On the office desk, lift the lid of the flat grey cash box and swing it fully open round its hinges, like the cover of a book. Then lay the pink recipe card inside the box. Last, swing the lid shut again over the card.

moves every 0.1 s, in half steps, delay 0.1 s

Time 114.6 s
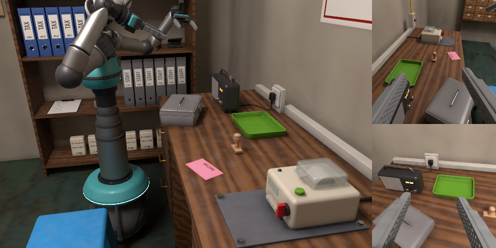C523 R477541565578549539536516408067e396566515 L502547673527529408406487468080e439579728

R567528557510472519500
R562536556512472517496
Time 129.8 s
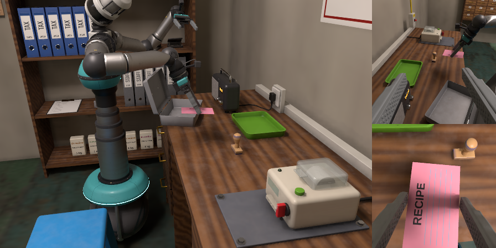C523 R508611545545589499504497400075e421558515 L502547673527529408406487468080e439579728

R485504584500462504500
R485506586500462504500
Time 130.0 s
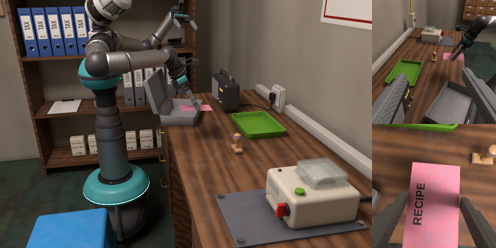C523 R506612556544590506521497402075e424557516 L502547673527529408406487468080e439579728

R484506590502462502500
R482510591502462502500e535490510
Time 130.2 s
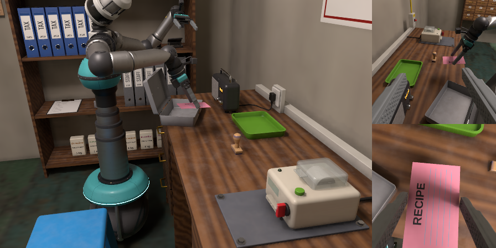C523 R505612563542590511531497405075e426557516 L502547673527529408406487468080e439579728

R482514593500462502500e546486515 Le496496502
R480518595500462502500e550490519
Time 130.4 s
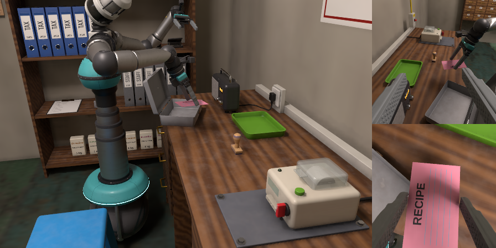C523 R502613576539590519548498412075e432556518 L502547673527529408406487468080e439578728

R478520595500464502500e553492524
R476524595500464504500e559490528
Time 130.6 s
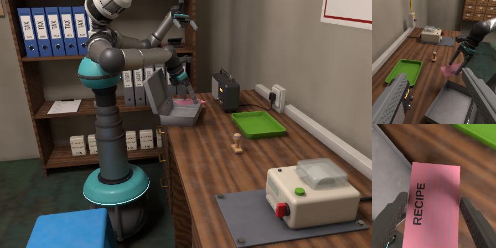C523 R500616586535591524560498420075e438555520 L502547674527529408406487468080e439579728

R478524597500464502500
R478532597500464502500
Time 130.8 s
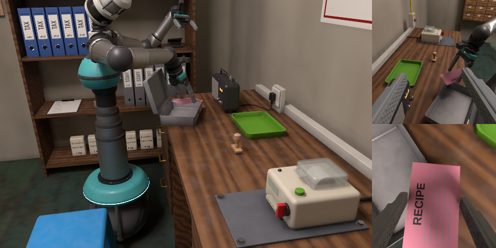C523 R498618596531591528570498428075e445554524 L502547673527529408406487468080e439579728

R480538593502466502500
R484544578502472502500
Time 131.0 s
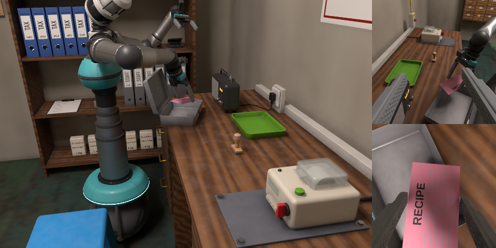C523 R496621604527591531577499436075e449554527 L502547673527529408406487468080e439579728

R486548560500478502500
R490554535500486500500
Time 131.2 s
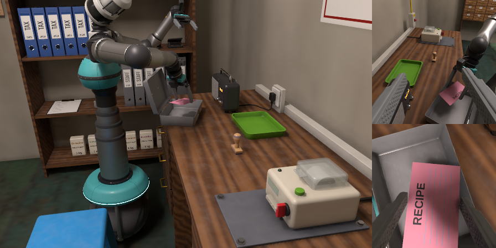C523 R494625613523591534583500445075e456555532 L502547673527529408406487468080e439579728

R494560515e518518518
R496558504
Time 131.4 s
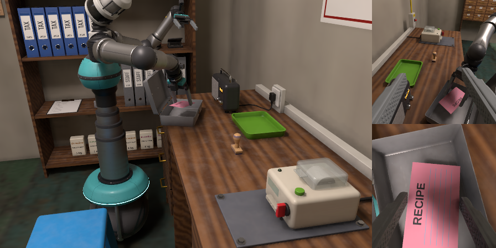C523 R493631617521591535586500450075e459557535 L502547674527529408406487468080e439579728

R502550502
R500540498
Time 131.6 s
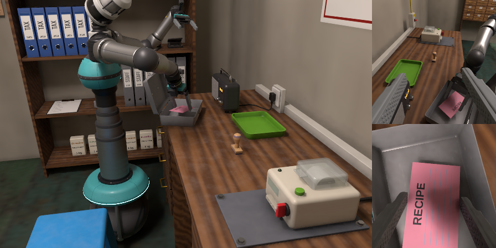C523 R493638618521591535587500450075e461559537 L502547673527529408406487468080e439579728

R500530496
R500520498
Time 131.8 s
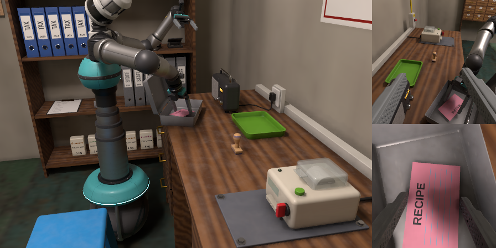C523 R493642618521591535587500450075e461562538 L502547673527529408406487468080e439579728

R500512500
hold
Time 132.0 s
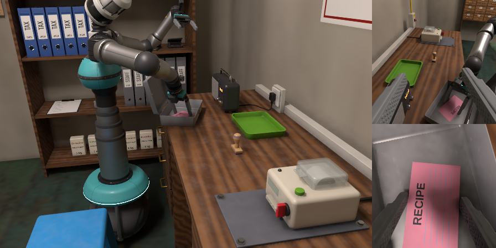C523 R493645618521591535587500450076e461563538 L502547673527529408406487468080e439579728

hold
hold
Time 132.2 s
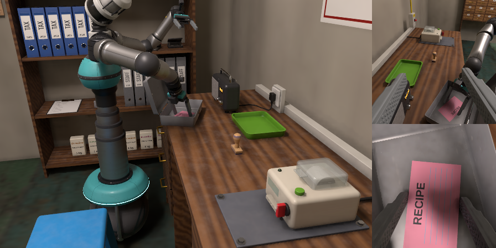C523 R492645618521591535586500450075e461563538 L502547673527529408406487468080e439579728

R502500500500500500504
hold
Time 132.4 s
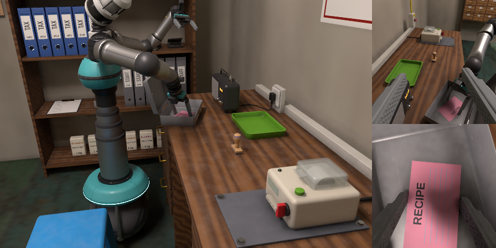C523 R492645618521591535586500450075e461563538 L502547673527529408406487468080e439579728

hold
hold
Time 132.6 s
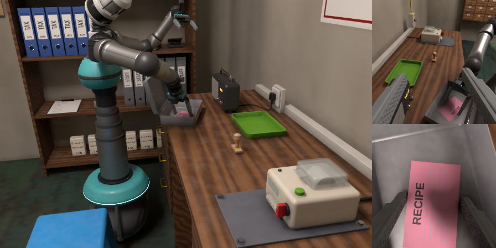C523 R493645618521591535586500450079e461563538 L502547673527529408406487468080e439579728

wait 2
R500492500
R498482498
R497466494
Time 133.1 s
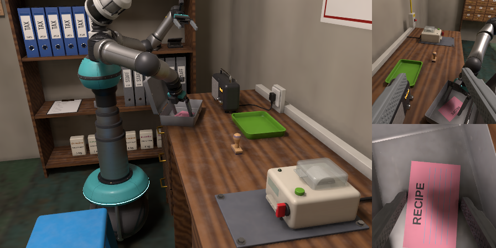C523 R493645618521591535586500450079e461563538 L502547673527529408406487468080e439579728

R495452492
R495436490500498502500
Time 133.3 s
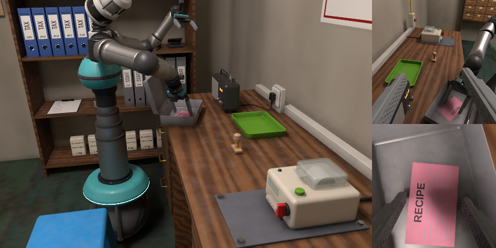C523 R492640617521591535586500450079e459560536 L502547673527528408406487468080e439579728

R493424487500498504497
R494416481499496508507
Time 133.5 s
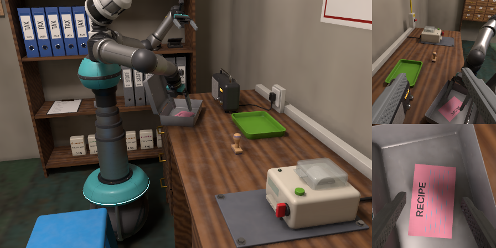C523 R492635616520591536587500450079e458559534 L502547673527528408406487468080e439579728

R496412478500492514507e480458486
R493410477498488522507
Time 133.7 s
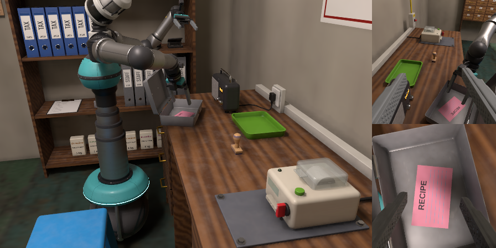C523 R491626614518592536587502451076e456555532 L502547673527528408406487468080e439579728

R489408477499484528507
R480412482499482530507
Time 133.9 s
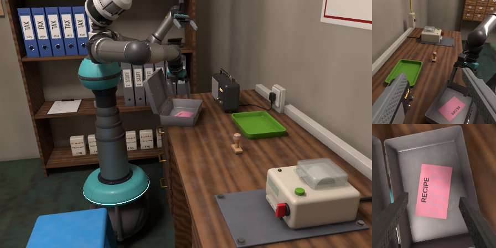C523 R490613611507593536589510456072e454549531 L502547673527528408406487468080e439579728

R471420489501482532507
R463428496500482532507
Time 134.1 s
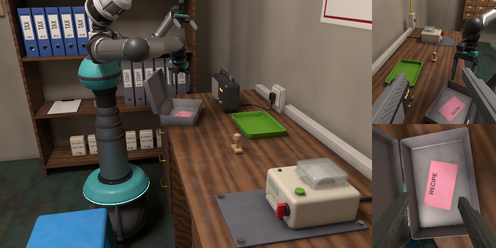C523 R488604609494593536590521462069e454547532 L502547673527529408406487468080e439579728

R456436501500482532507
R447448510499482530507
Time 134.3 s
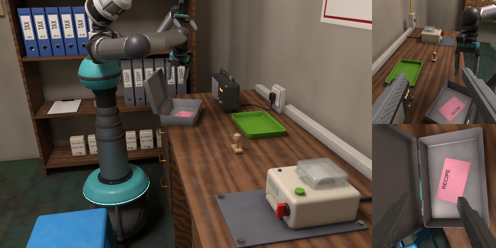C523 R483596609481592535589531468066e456545534 L502547673527529408406487468080e439579728

R439458517499482530507e518482520
R430470524499482530507e518486520
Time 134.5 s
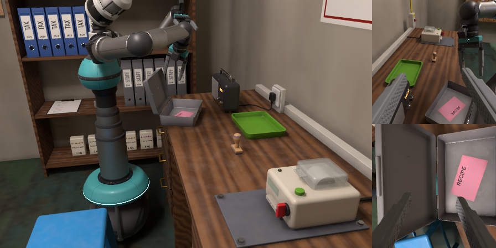C523 R477591610468589533587541474063e458543536 L502547673527529408406487468080e439579728

R428482526499484528507e518494520
R442494524500488522507e516502516
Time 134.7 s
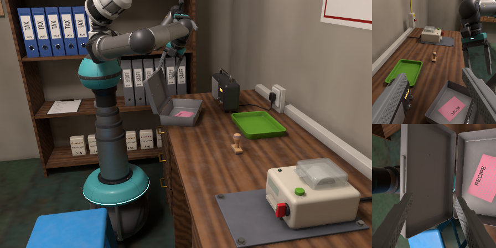C523 R472589612459586531585548478061e459542537 L502547673527528408406487468080e439579728

R460498518502492514507e511504511
R479500510501496508507e505498506
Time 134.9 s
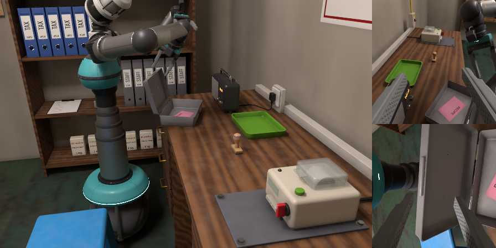C523 R464588615450581529581556483057e461542539 L502547673527529408406487468080e439579728

R494500503500500502507e502500504
R502500500500500500506e500500500
